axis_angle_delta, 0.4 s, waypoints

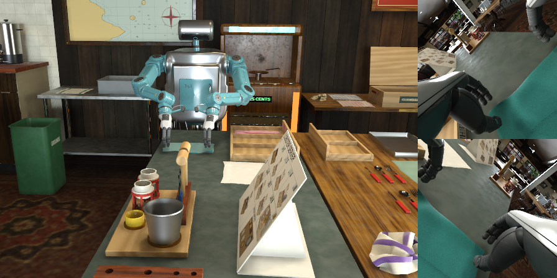R 673 -87 48, 3 0 -100, 100 5 3, 36, tips 15 21 124, 21 72 126, 4 72 125. L 669 107 47, 3 0 -100, -100 5 -3, 36, tips 15 -21 124, 21 -72 125, 4 -72 125. Base. Camera 2456 212 601, -96 -5 -28, -6 100 1

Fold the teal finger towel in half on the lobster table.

right position: -4.2 -0.7 0.3; rotation: 0.00 1.00 -0.01 5.7; gripper: 3.6; thumb: 0.0 0.0 0.0; index: 0.0 0.0 -0.1; middle: 0.0 0.0 -0.1
left position: -4.1 -0.4 0.2; rotation: 0.01 1.00 -0.01 6.2; gripper: 3.6; thumb: 0.0 0.0 0.0; index: 0.0 0.0 -0.1; middle: 0.0 0.0 0.0
base: 0.0 0.0 0.0
